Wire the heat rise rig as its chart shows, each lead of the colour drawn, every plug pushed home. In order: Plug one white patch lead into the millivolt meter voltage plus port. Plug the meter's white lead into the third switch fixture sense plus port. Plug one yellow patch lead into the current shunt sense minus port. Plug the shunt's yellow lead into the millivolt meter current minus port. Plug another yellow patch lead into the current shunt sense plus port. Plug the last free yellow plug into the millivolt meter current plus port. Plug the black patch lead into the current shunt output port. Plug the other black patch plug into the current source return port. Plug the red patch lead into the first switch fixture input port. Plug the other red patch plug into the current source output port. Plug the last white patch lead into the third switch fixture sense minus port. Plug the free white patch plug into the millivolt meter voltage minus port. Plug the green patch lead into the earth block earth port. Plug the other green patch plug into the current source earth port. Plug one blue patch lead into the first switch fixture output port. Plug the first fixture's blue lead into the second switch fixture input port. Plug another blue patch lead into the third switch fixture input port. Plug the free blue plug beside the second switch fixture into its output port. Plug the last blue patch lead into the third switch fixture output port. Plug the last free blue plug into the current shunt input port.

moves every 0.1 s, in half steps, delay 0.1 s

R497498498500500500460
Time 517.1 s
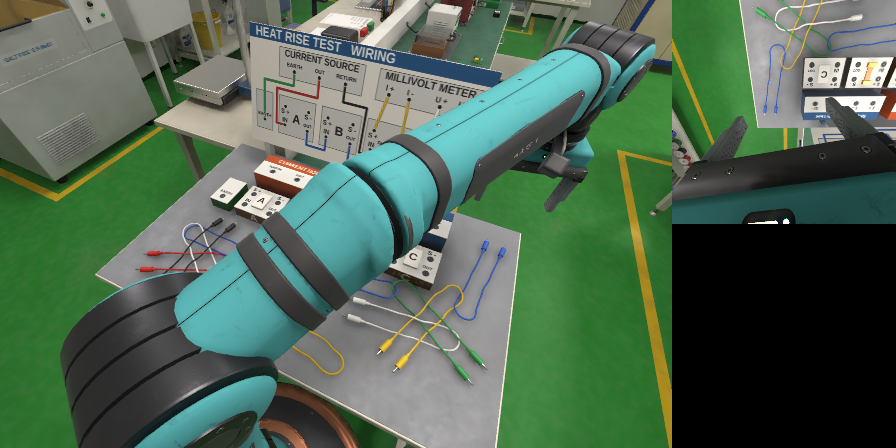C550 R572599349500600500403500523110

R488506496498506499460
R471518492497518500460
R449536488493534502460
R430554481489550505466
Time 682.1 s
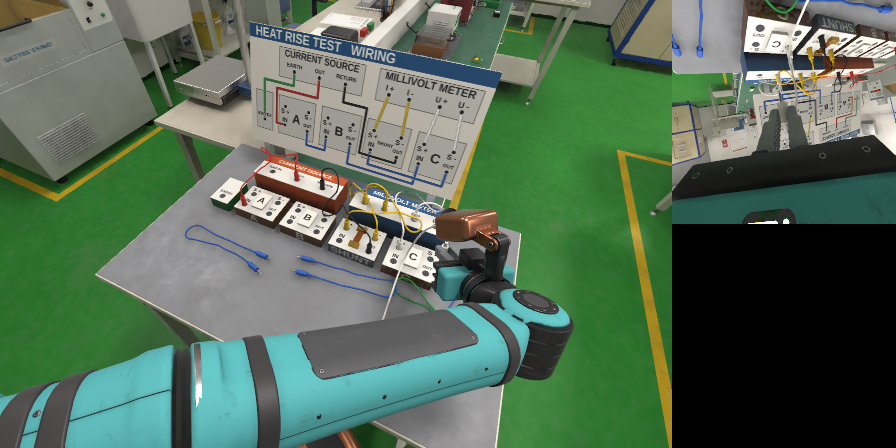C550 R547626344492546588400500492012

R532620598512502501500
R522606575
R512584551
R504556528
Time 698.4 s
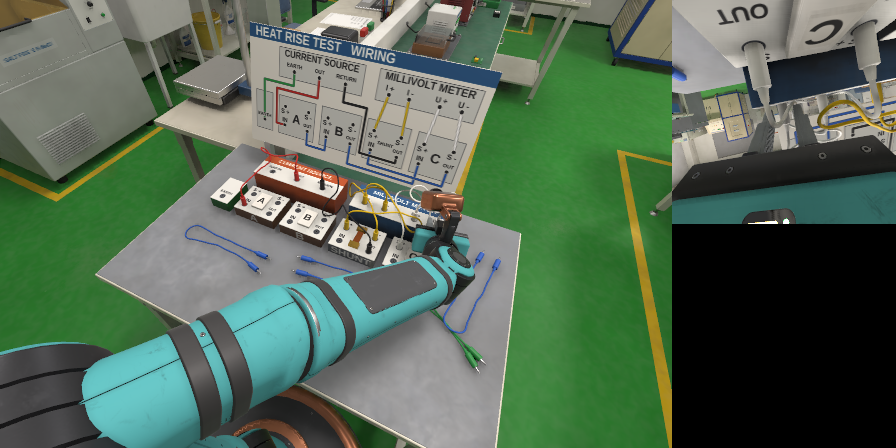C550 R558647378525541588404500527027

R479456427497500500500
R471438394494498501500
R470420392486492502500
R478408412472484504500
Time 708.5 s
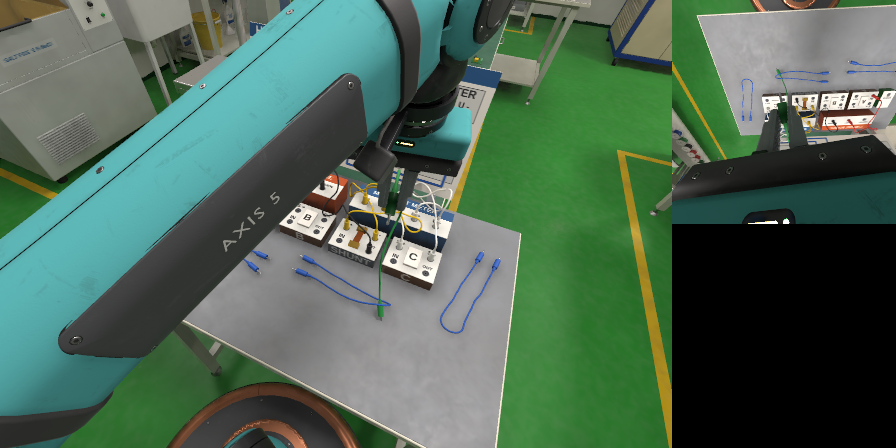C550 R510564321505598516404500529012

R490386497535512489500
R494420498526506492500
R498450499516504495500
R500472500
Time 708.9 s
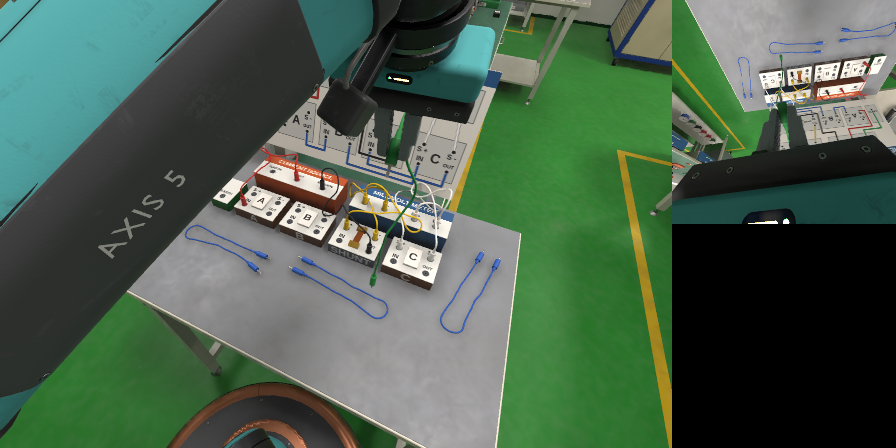C550 R508549321511594532406500534012

hold
hold
hold
hold
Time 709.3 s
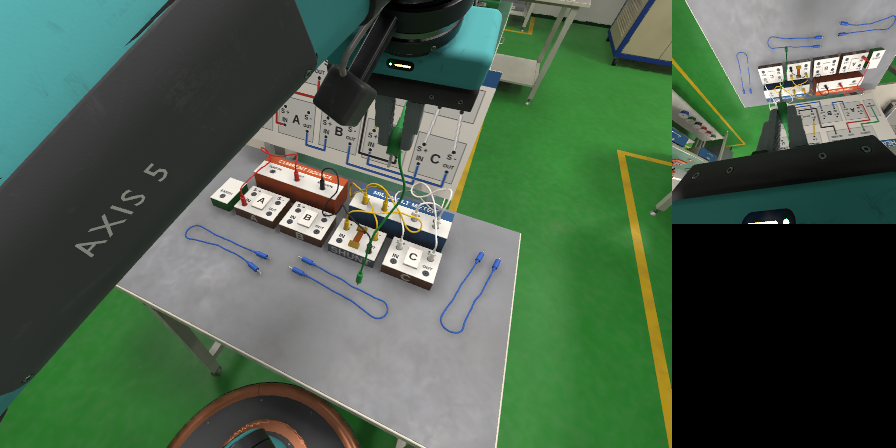C550 R509548321512594533406500534012

hold
hold
R479496502501502498500
R455492507504504498500
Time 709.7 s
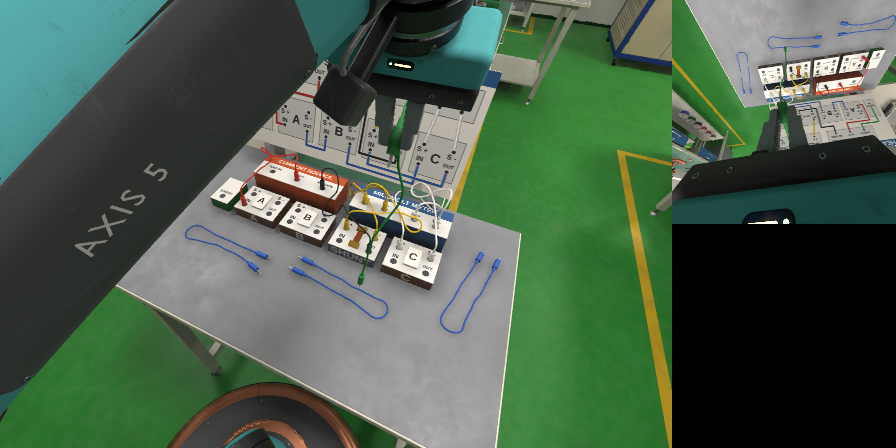C550 R508548321512594533406500535012

R427488511504508498500
R409488513507508498500
R402490515507510498500
R405492515506508499500
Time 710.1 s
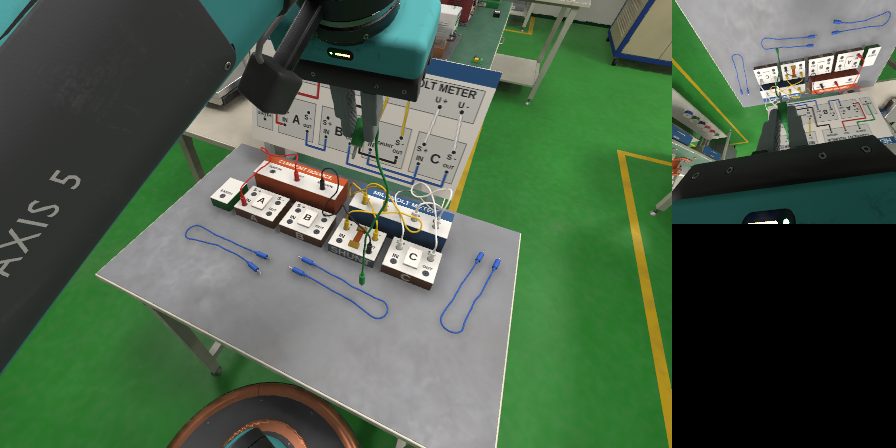C550 R495546323515593535408501539012

R412494512506508499500
R416496513506508499500
R419496513506508499500
R422498512506506499500
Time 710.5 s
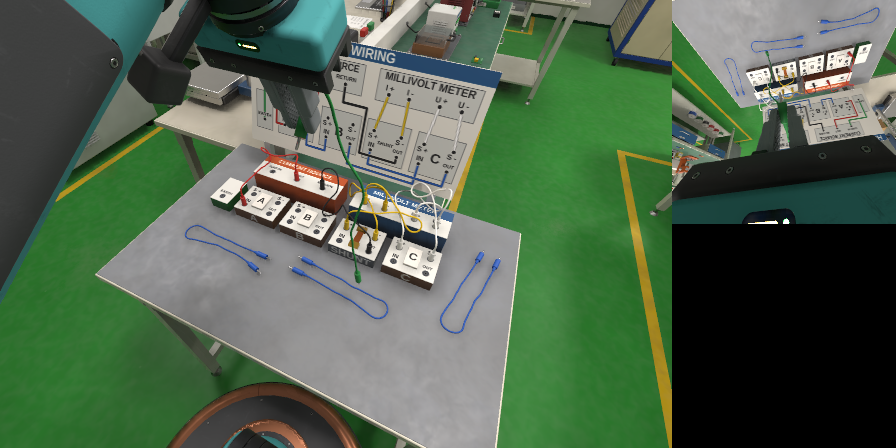C550 R481546326519591536410501544012

R425500512506506499500
R425500512504506501500
R424500509504508501500
R423500511504508501500
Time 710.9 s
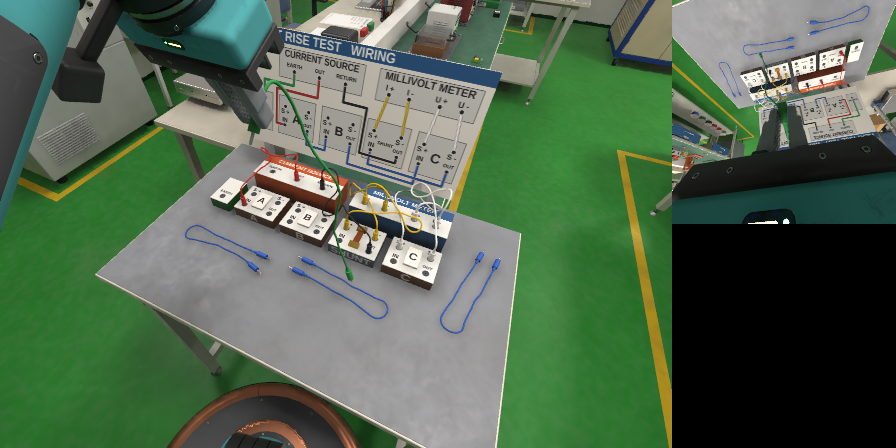C550 R469546328521590537412501547012

R423500511506506499500
R423500511506506499500
R424502509503506500500
R423502511503506500500
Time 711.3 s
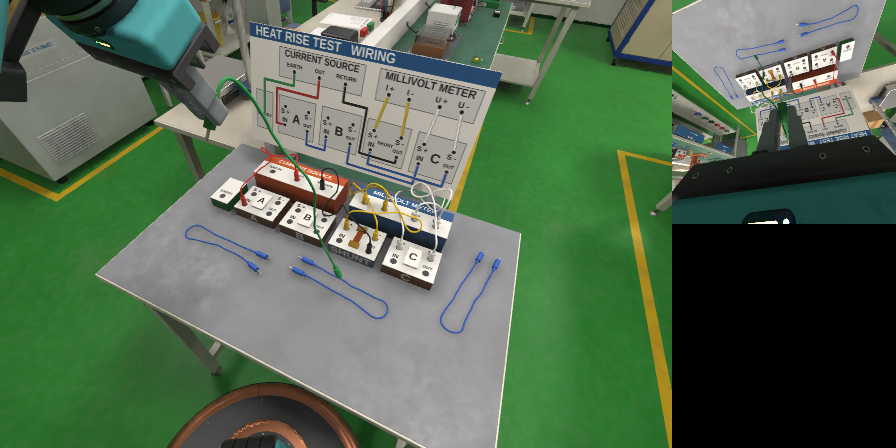C550 R457546329523589539414500551012

R419504513503508500500
R414504516504508498500
R411504517504508498500
R407506519504508498500
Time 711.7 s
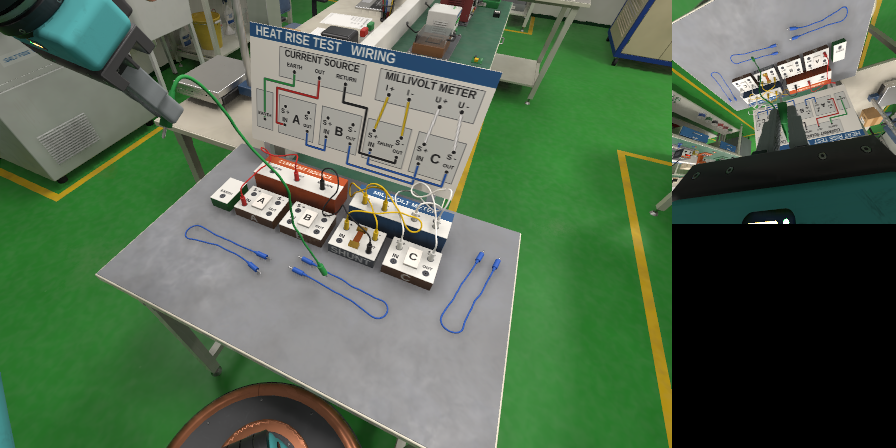C550 R444546331526588540416500554012

R397510522504508498500
R387514522504510498500
R372520526504512498500
R354528527505514496500
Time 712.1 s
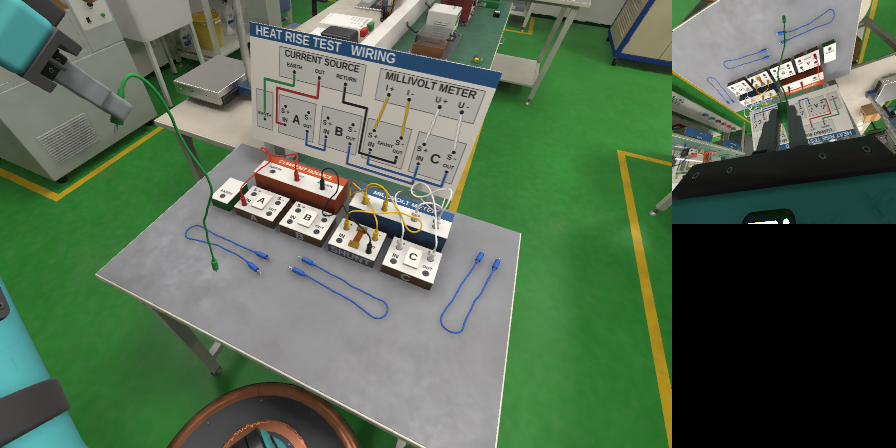C550 R427548335530586541419500559012

R342536530506516495500
R336546534506516495500
R339556541506516495500
R349568548506516495500
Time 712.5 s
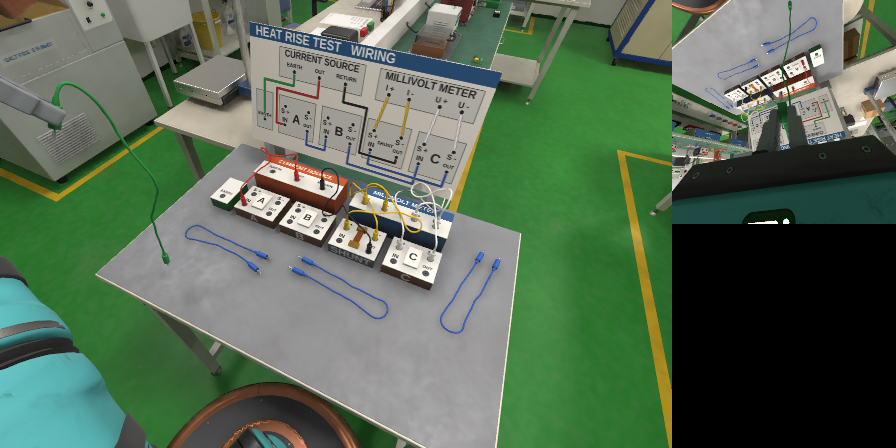C550 R402555341536584541425500566012

R366584558506516495500
R390602566508516493500
R429612580508516493500
R475616596509514491500
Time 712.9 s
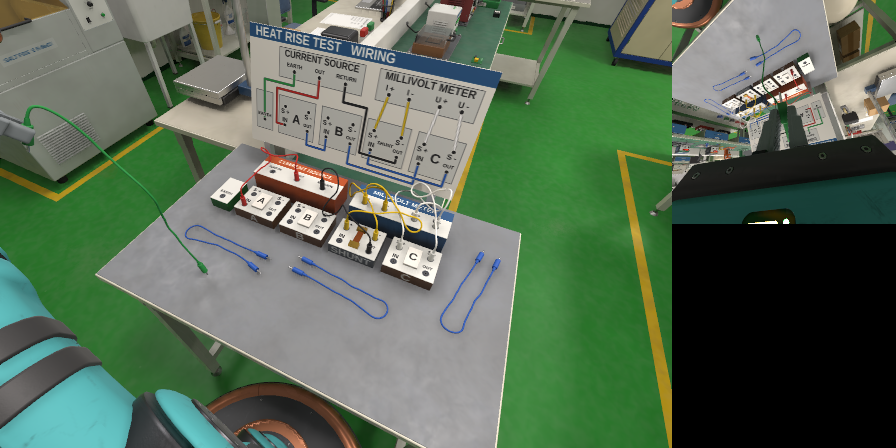C550 R383570352543581541431500573012

R515614608511512488500
R545612615515512486500
R559610615517514483500
R565610614518516479500
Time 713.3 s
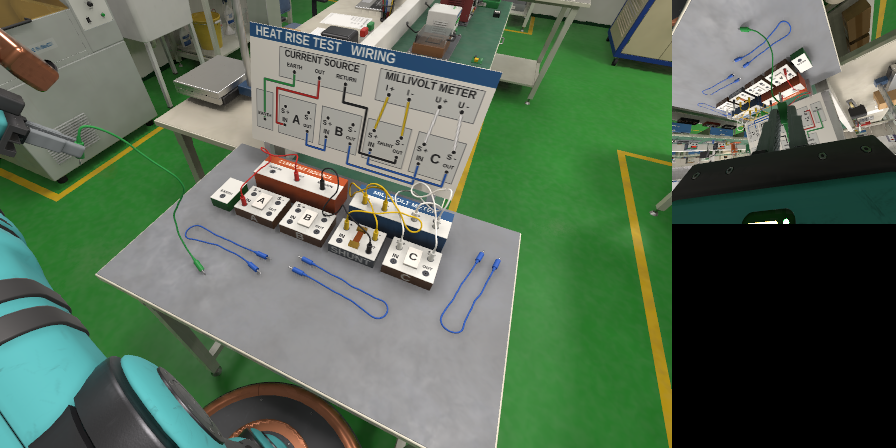C550 R387589370552574542437500578012

R568610614519518477500
R569612612519518474500
R570614608519518474500
R569618605517518473500
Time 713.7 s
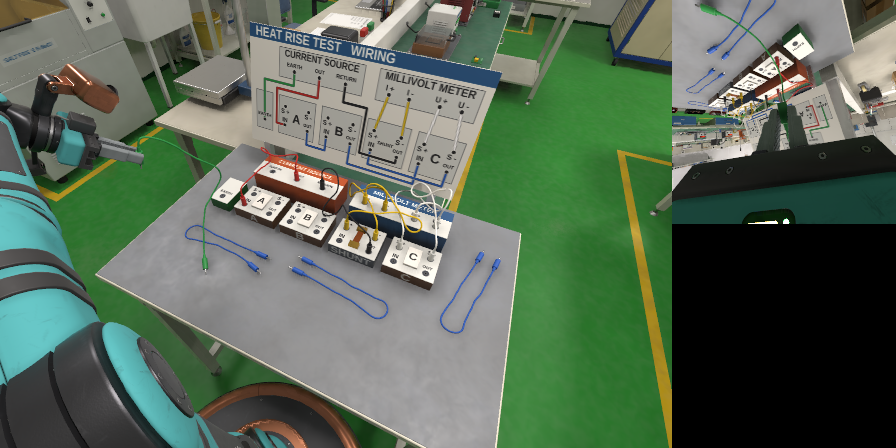C550 R396605386564564543444500583012

R567620601517518473500
R565622597516516475500
R560626591513516475500
R557634581512514477500
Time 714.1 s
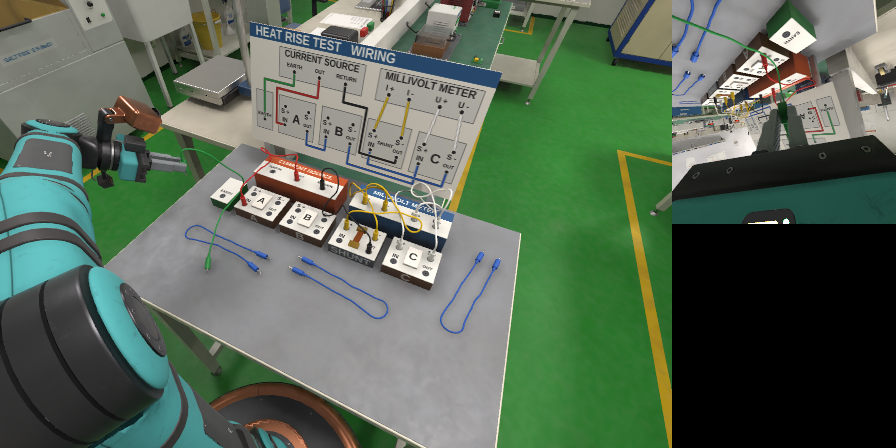C550 R408627405577549540454500589012

R550630567510512480500
R540616544507508488500
R527586524
R515554511
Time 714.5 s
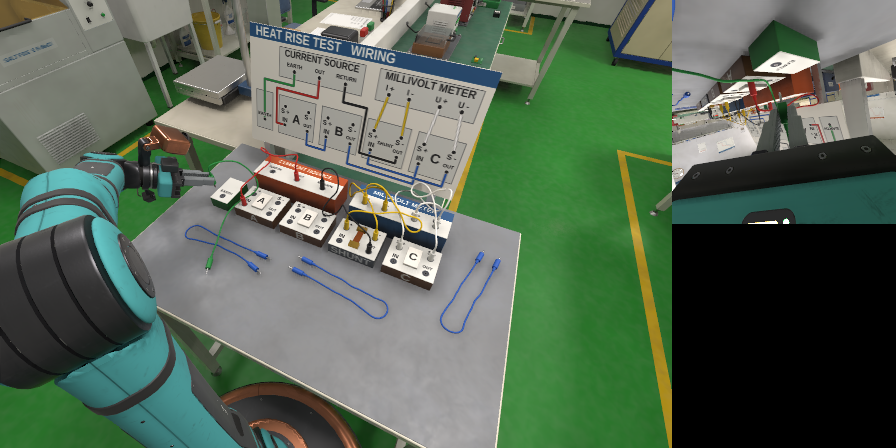C550 R415647414584540538459500591012

R508530503
hold
hold
hold
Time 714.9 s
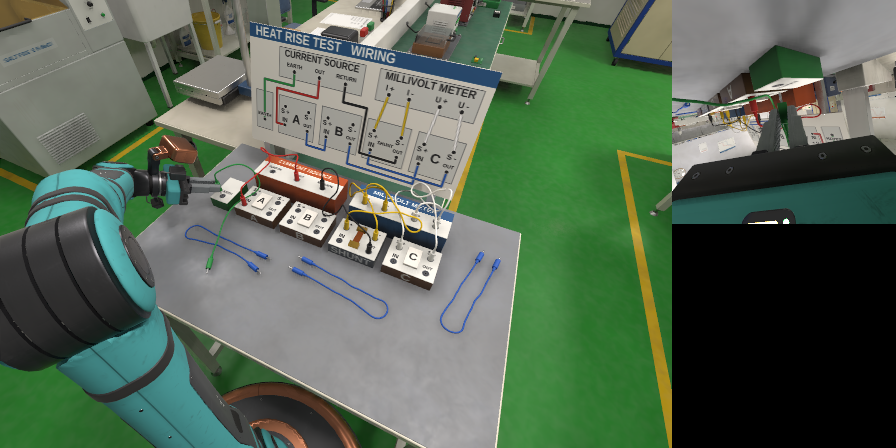C550 R416651414584540538459500591012

hold
hold
hold
hold
R504496498
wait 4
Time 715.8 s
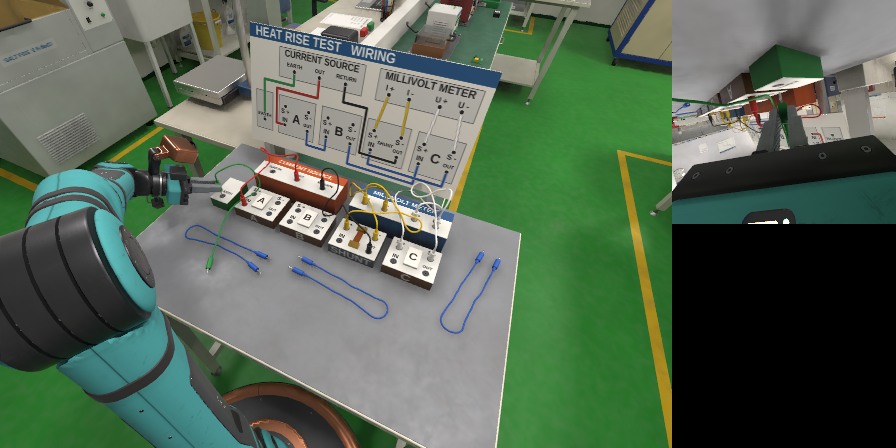C550 R416651414584540538459500591012

R501504498
R501512498
R500516497
R500514497
R501508498
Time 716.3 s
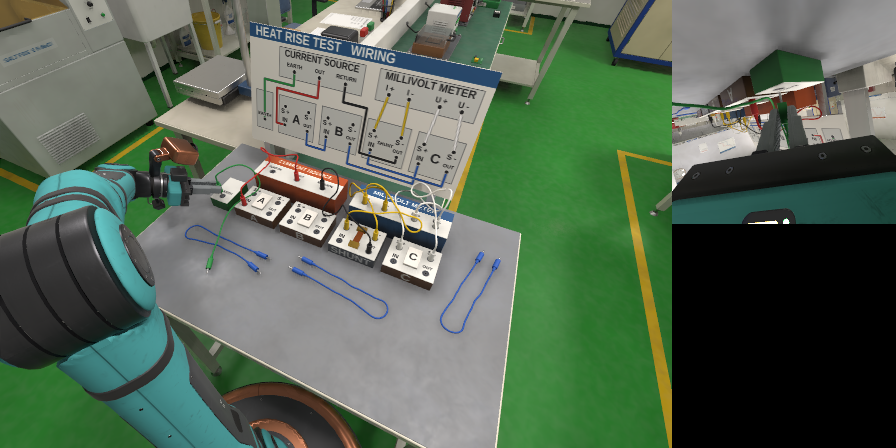C550 R416653414584540538459500591012

R503506500
R504504498500500500500
R502504497
R502502497
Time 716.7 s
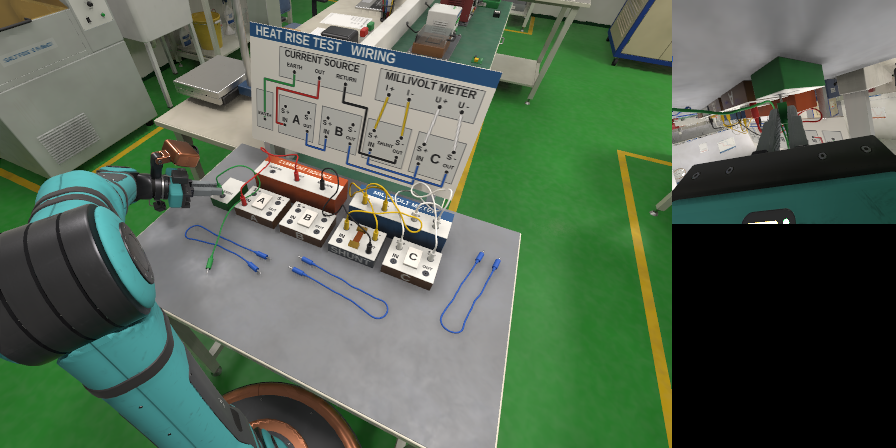C550 R416654414584540538459500591012

R502502497
hold
hold
R501508498
R500516497
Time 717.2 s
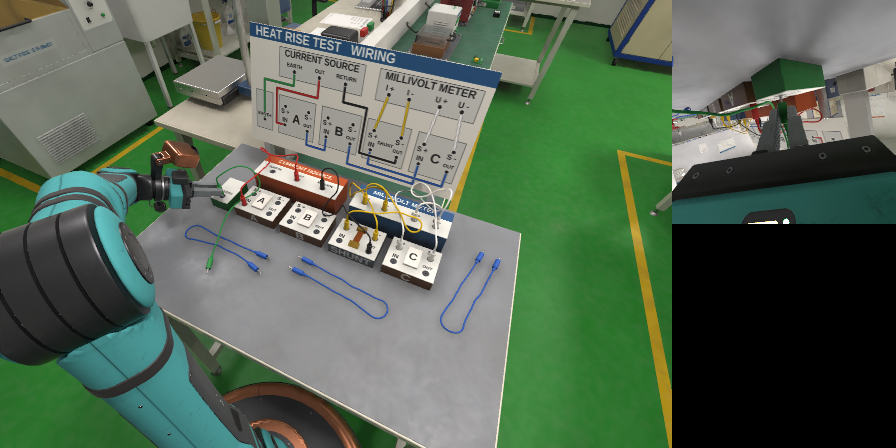C550 R416655414584539538459500591012

R501522498
R501522498
R501520498
hold
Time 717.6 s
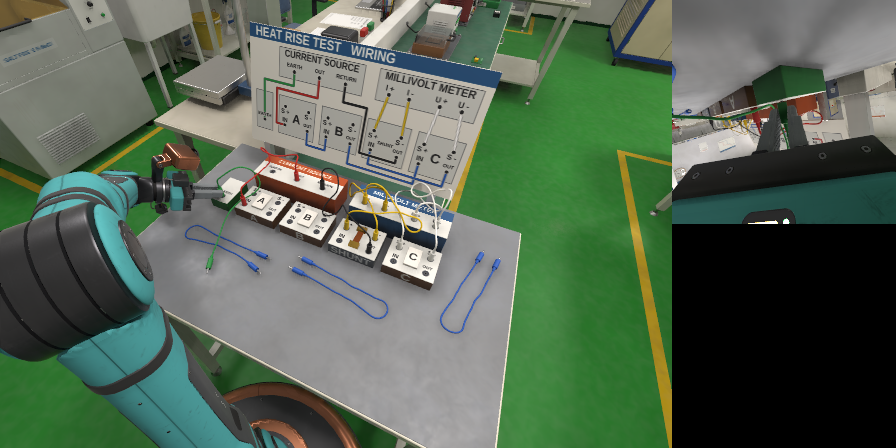C550 R416657414584539538459500591012

R501506498
R501500498
R501498498
hold
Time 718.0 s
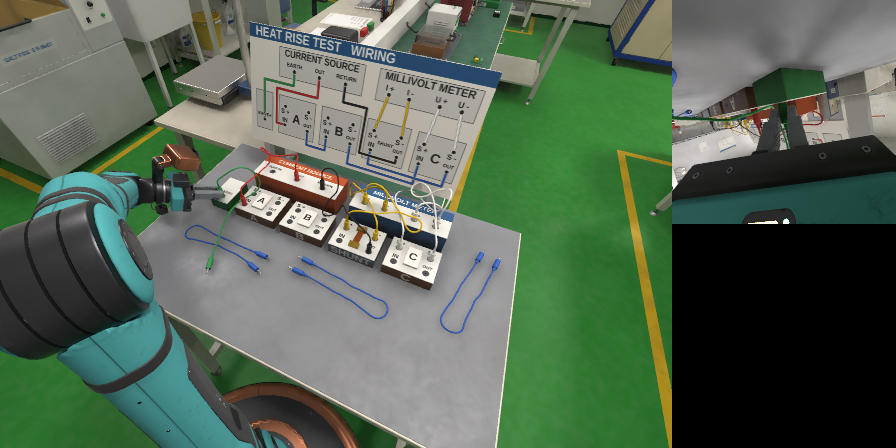C550 R416657414584539538459500591012

hold
R501498498500500500514
hold
hold
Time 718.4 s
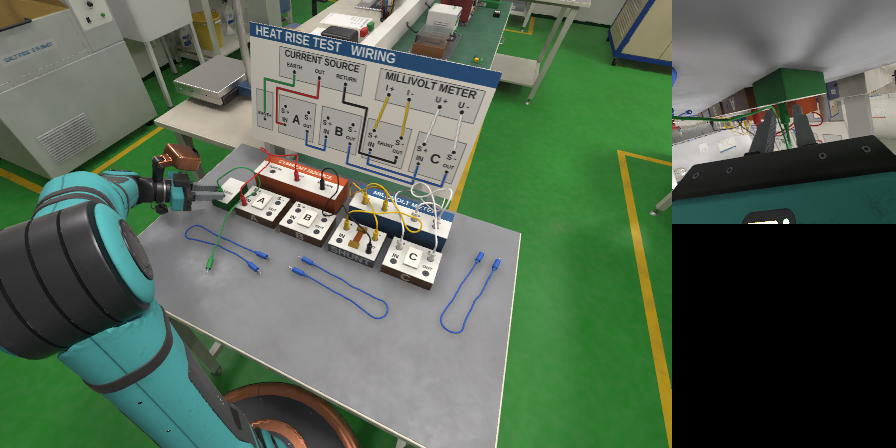C550 R416657414584539537459500591026

R502496497
R499494494
R479484487
R455468477500500503500
R421446462499498504500
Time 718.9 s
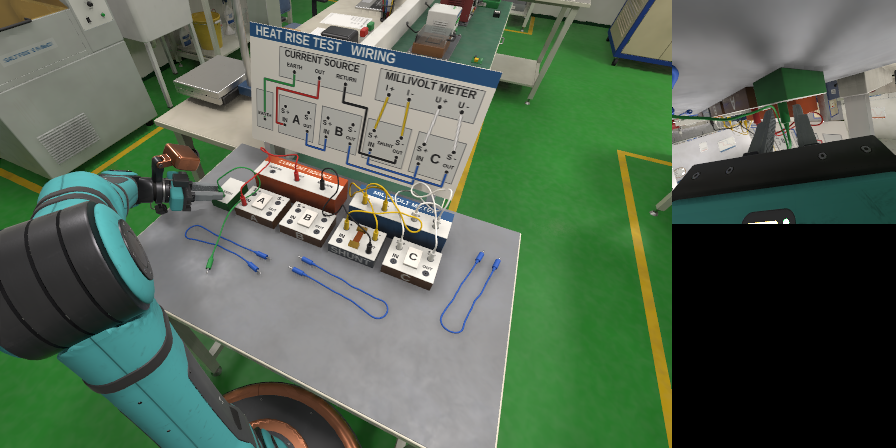C550 R414656414584539537459500591026

R404428452497494508500
R414412452489482522500
R444404454480470535500
R481402451473462547500
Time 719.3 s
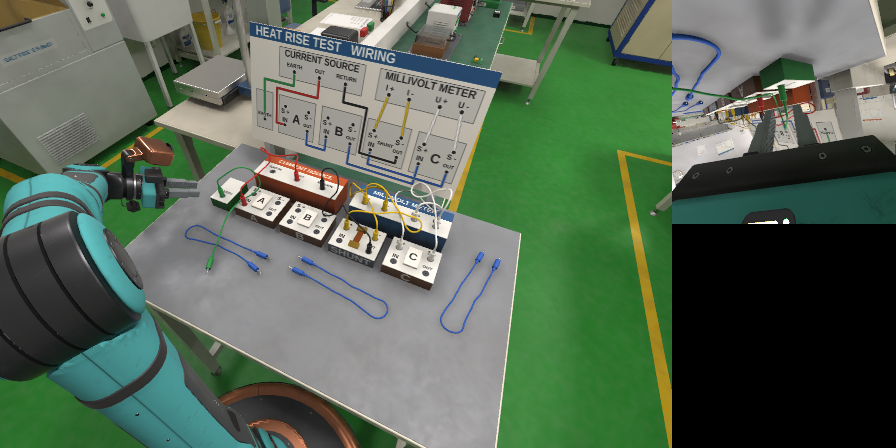C550 R400645407579546540454501589026

R504410444468456551500
R521428434463454550500
R529444427459454549500
R535464424457454545500
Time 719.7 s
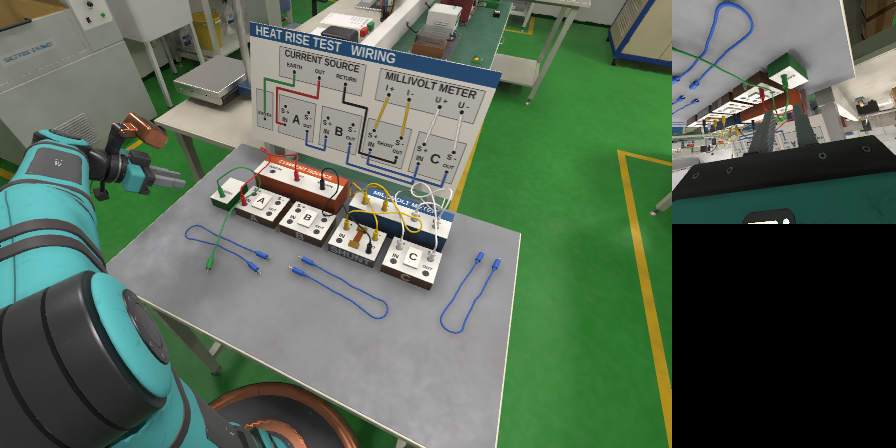C550 R400632398553572545435501576026

R537480423455454544500
R538498424452454542500
R540510425448456537500
R540524428446456533500
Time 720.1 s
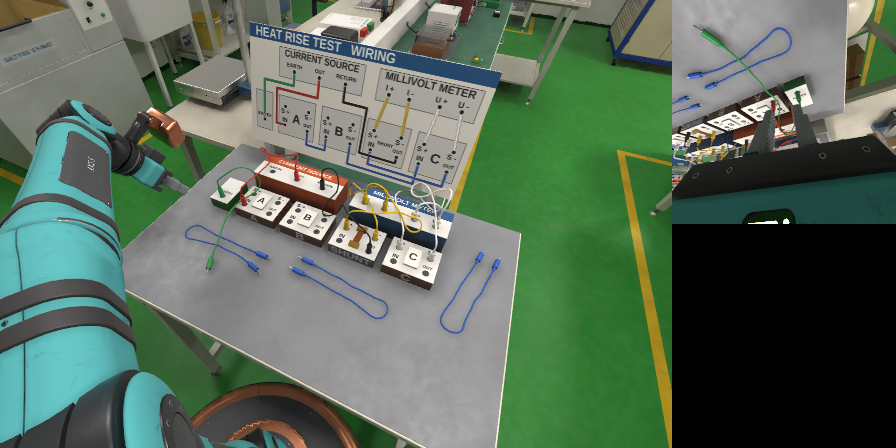C550 R406630386523592533418501557026

R539536430444454529500
R536548434444454526500
R534560440441454524500
R531574448440456518500
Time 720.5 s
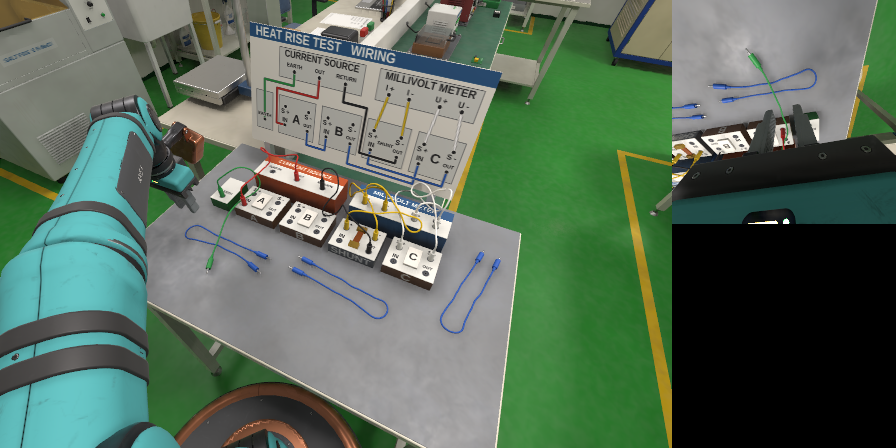C550 R412636375503600506406501534026

R529582454441458514500
R522586464450464508500
R517584473462472504500
R510572483476484502500
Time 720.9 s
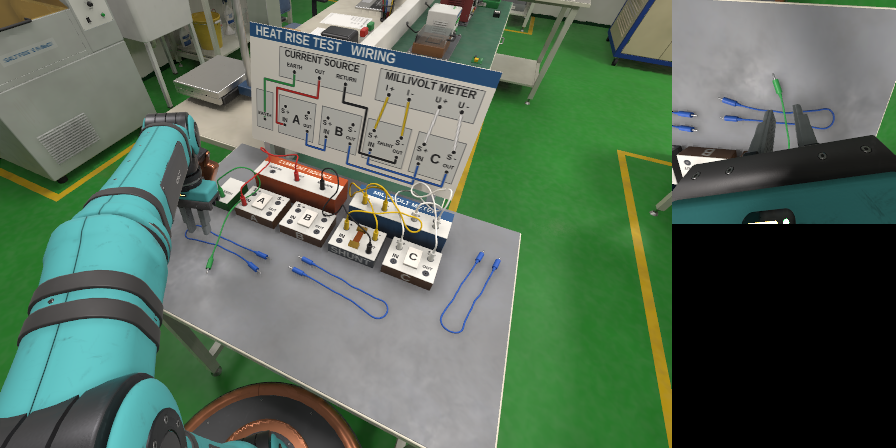C550 R417649368497597476401500512026

R507554490
R503534492
R502520497
hold
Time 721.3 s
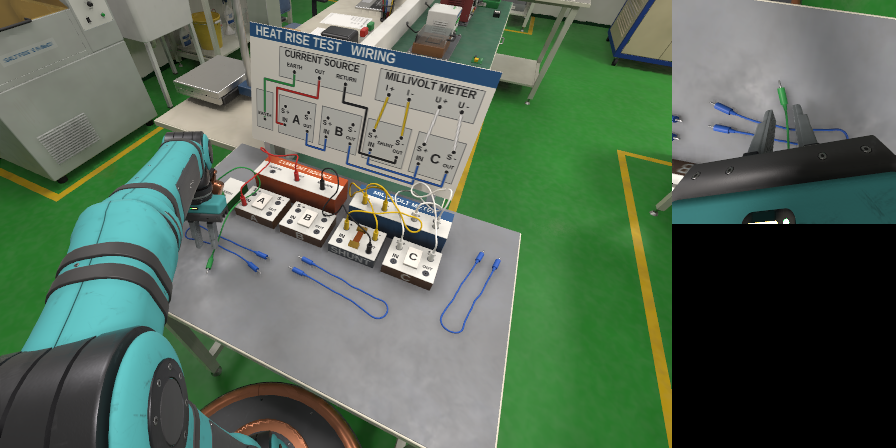C550 R418658367498595468400500507026

hold
hold
hold
R501518486497498500500
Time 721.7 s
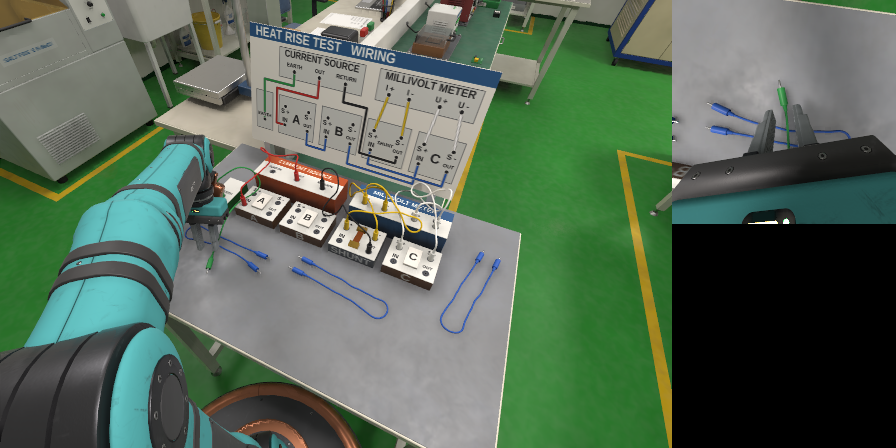C550 R418659367498595468400500507026

R499538474496498499500
R498548469
R498542472
R501528478
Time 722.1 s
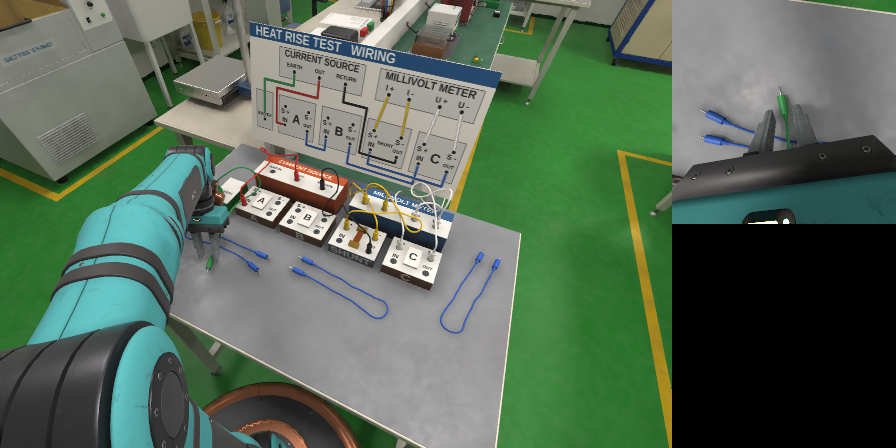C550 R417666363498594466400500506026

R502516487
R501508491
hold
hold
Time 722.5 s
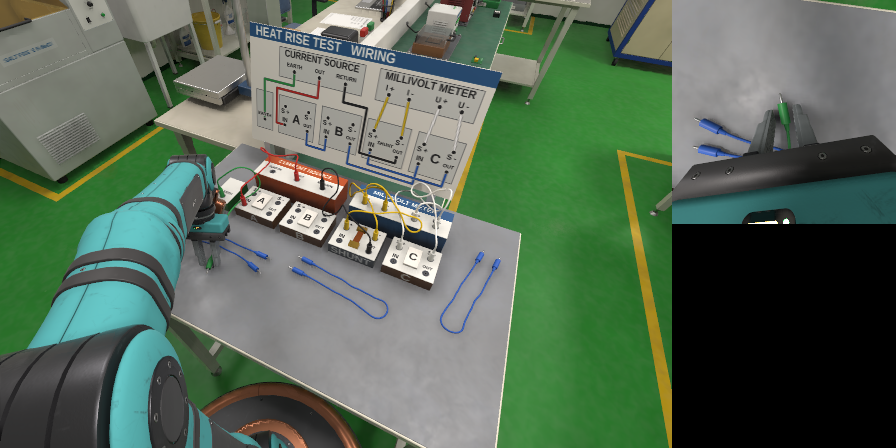C550 R417668361498594466400500506026

hold
R501498498500500500474
hold
hold
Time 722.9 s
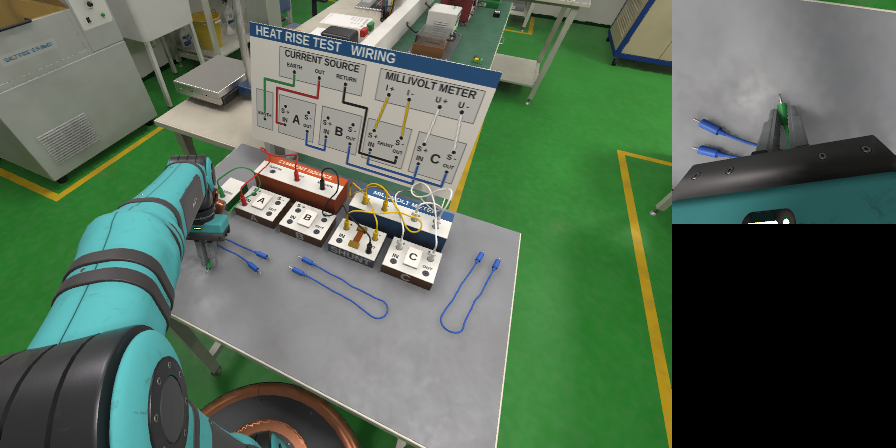C550 R417668361498594466400500506012

hold
R501494498
R500476500
R500454503503500500500
R505426511514504501500
R509408519526508499500
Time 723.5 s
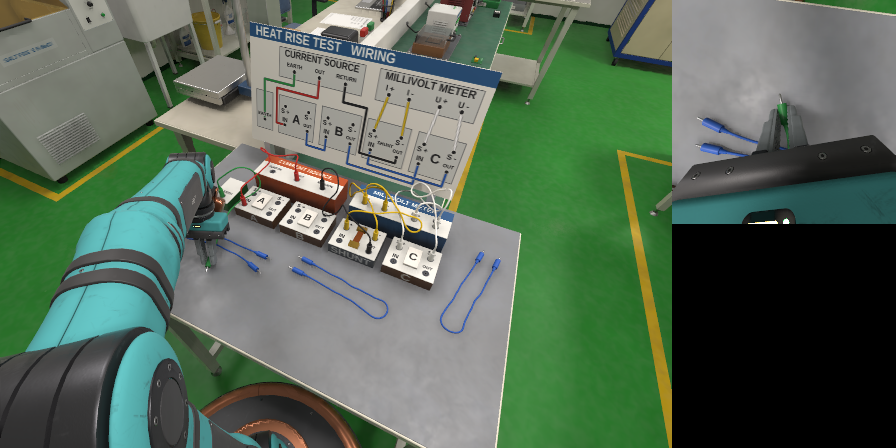C550 R417664362499594467400501506012

R516404526533510499500
R518418530532510496500
R515446523524508498500
R508472513
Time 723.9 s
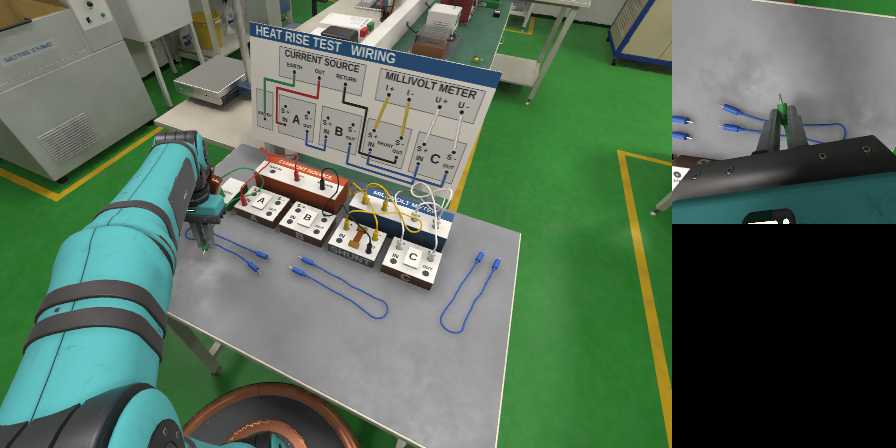C550 R420650366498598483401500511012

R503488502
hold
hold
hold
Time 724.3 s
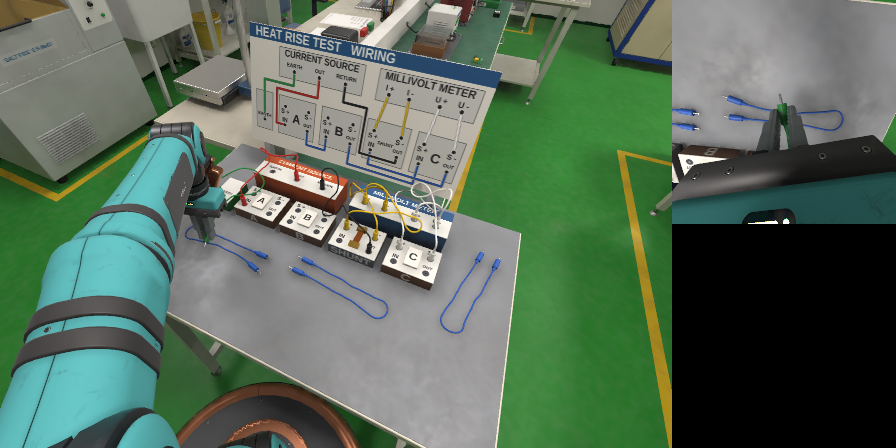C550 R420648367498599487401500513012

R513472519517504497500
R524446542534510495500
R536424569551516491500
R542418585561520488500
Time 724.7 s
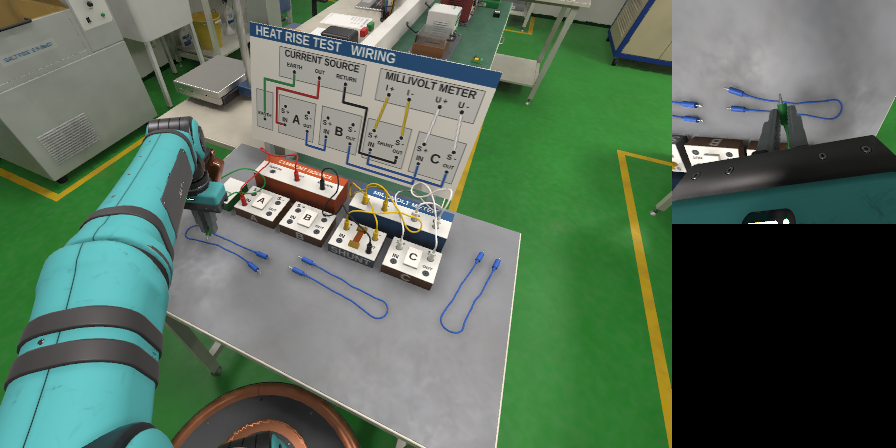C550 R423642373500600500401500517012

R548424597567522487500
R550430604569522484500
R554438609569522481500
R555444612570522479500
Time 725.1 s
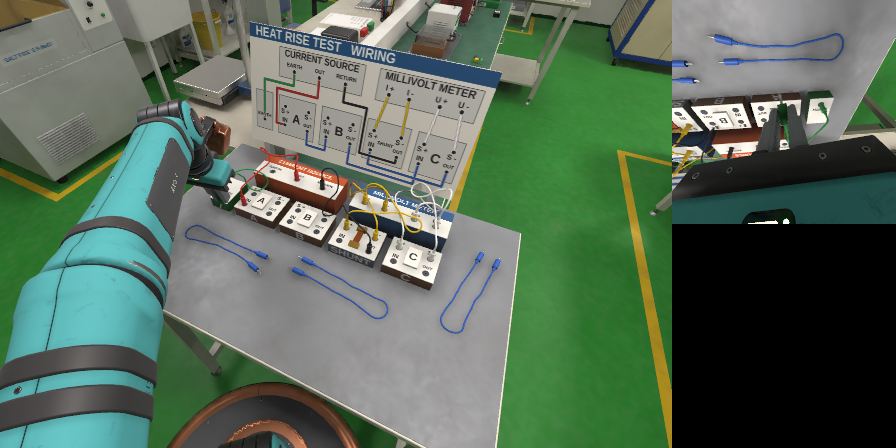C550 R431631389511593534404500529012

R554454616569520476500
R554466619568520475500
R556482620564520473500
R558498621563520472500
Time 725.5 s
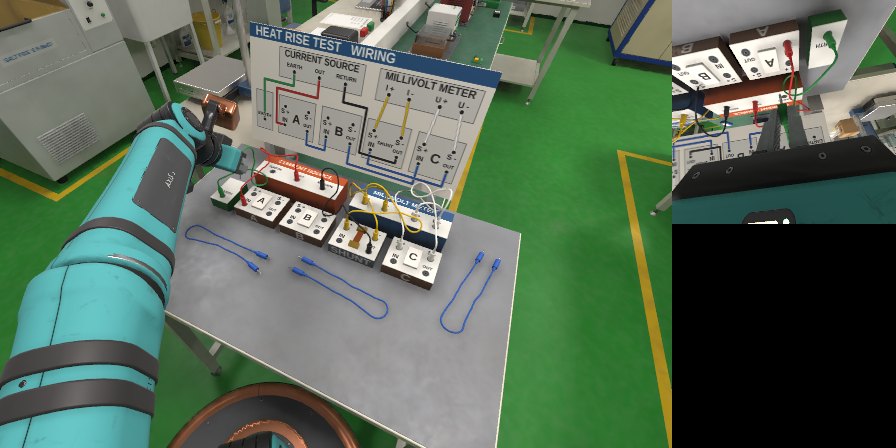C550 R440625408528573562409500541012

R553524613557518472500
R548548604552516473500
R537566582541512478500
R525576558528508486500
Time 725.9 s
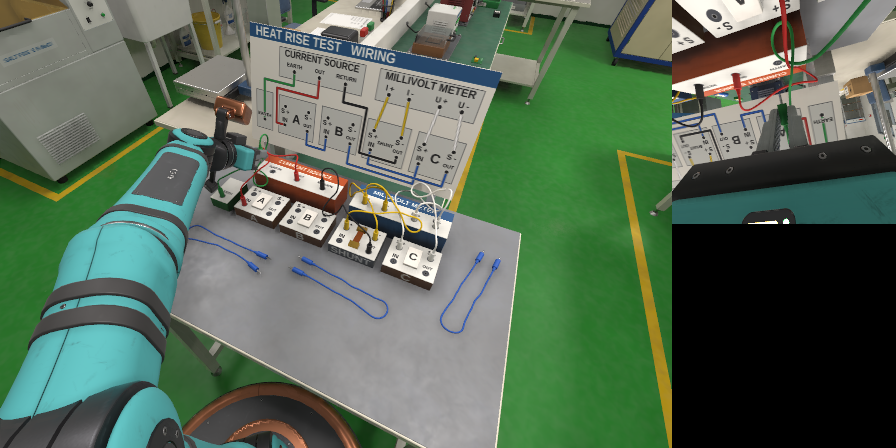C550 R449631425544548576413500550012

R515566533516504492500
R508548516
R506528505
hold
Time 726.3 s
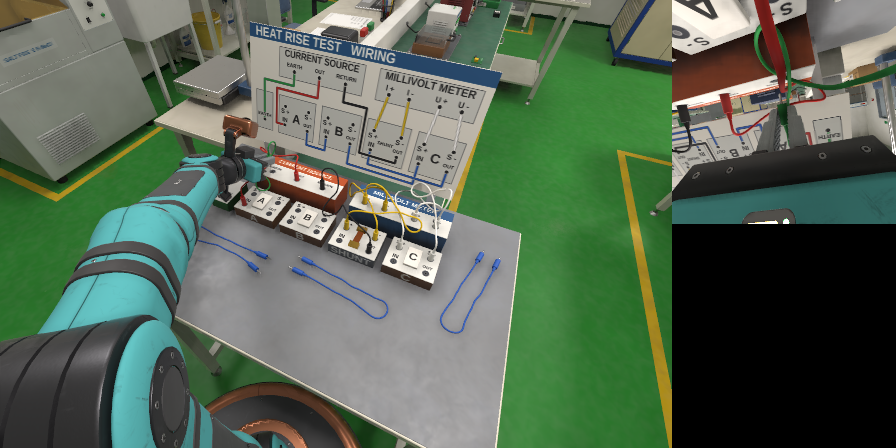C550 R451641430547541578414500551012

hold
R501500498
hold
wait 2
R501506498
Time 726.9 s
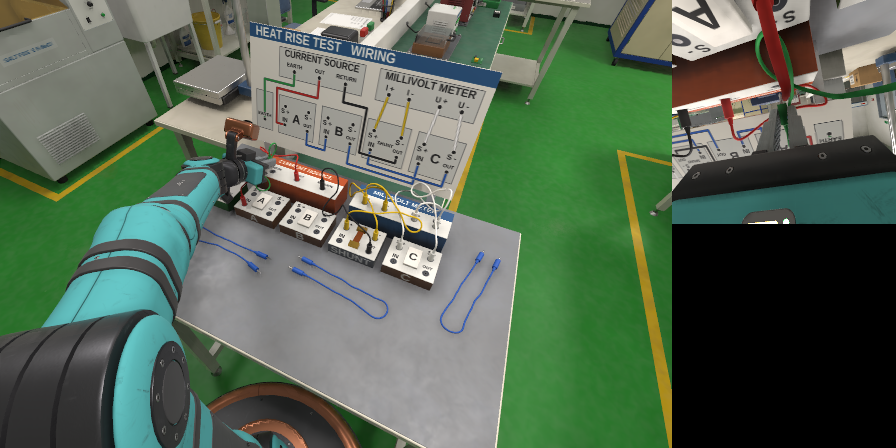C550 R451641430547541578414500551012

R504514498
R504518498
R501516498
R500510500
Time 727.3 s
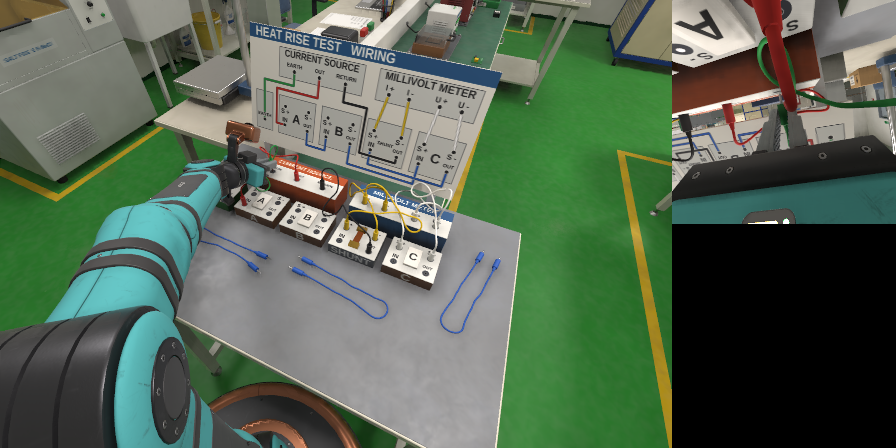C550 R451644430547541578414500551012

R499506502
R502506501
R504506501
hold
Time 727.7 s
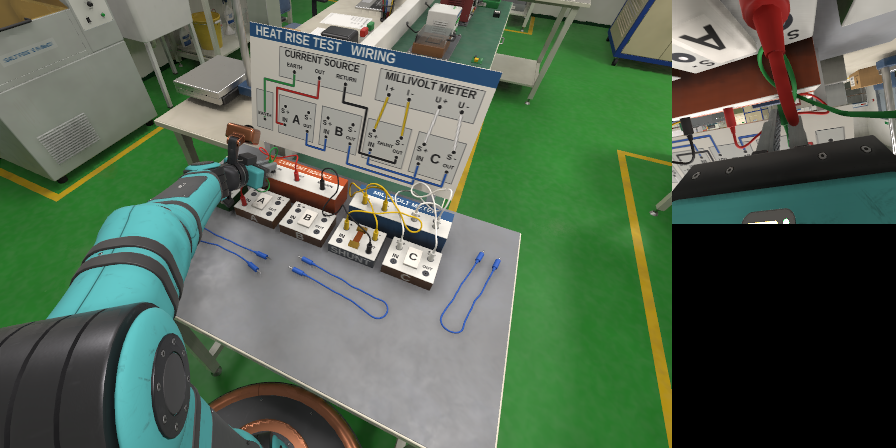C550 R451645430547541578414500551012

R503504500
hold
hold
hold
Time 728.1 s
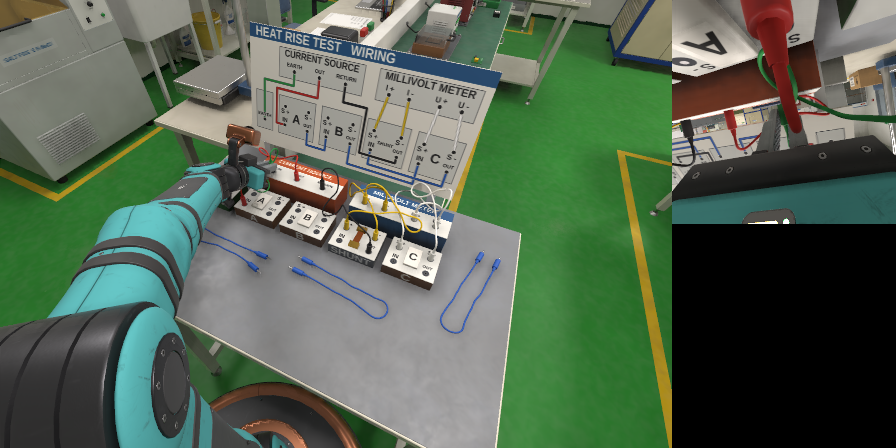C550 R451646430547541578414500551012

R503506500
R503514500
R503520500
R503524500
R503522500
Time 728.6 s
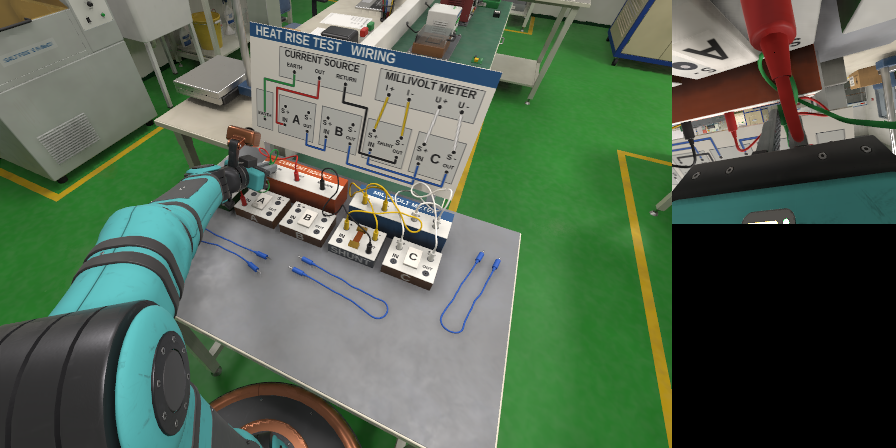C550 R451647430547540579414500551012

R503514500
R503508500
R503500500
hold
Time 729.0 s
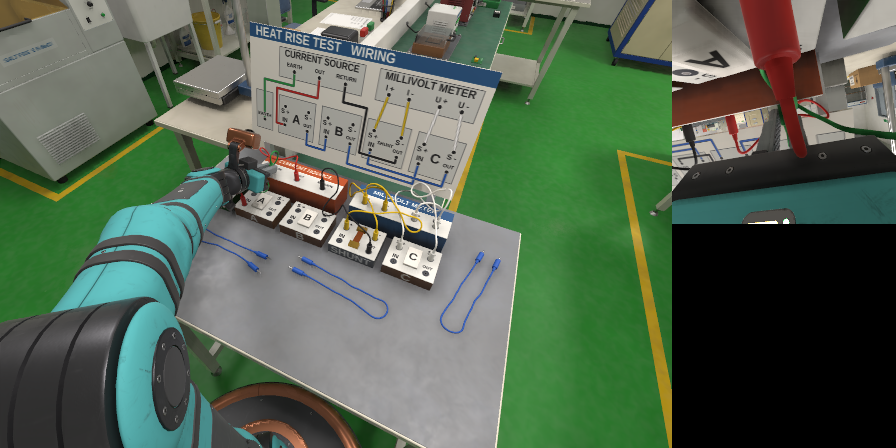C550 R451647430547539579414500551012

hold
hold
R503498500
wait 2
R503498500500500500514
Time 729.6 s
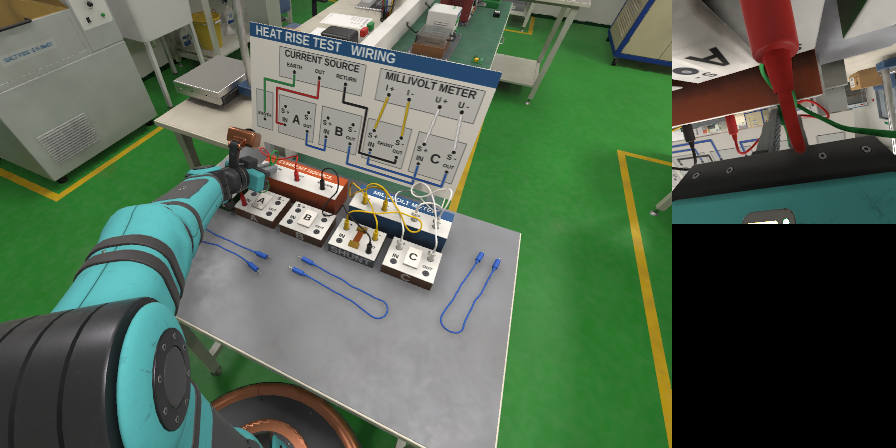C550 R451647430547541578414500551012

hold
hold
hold
R494492488
R482478467
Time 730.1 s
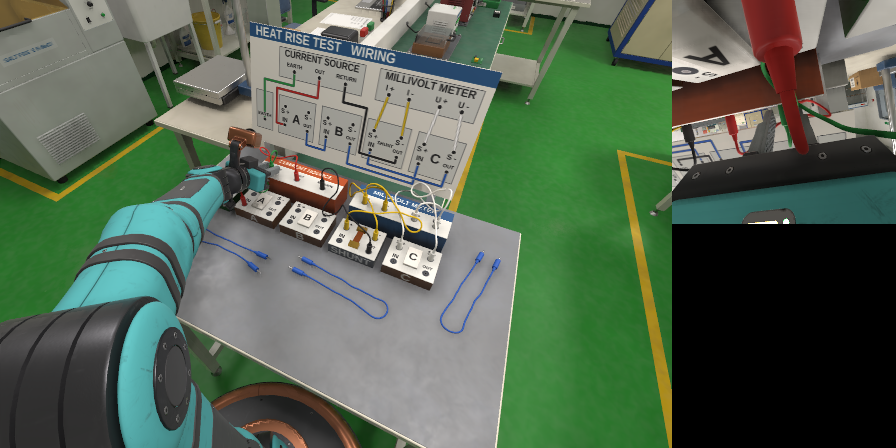C550 R451647430547541578414500551026

R465458440499500502500
R448436408496500502500
R448424402487498508500
R459424418471496516500
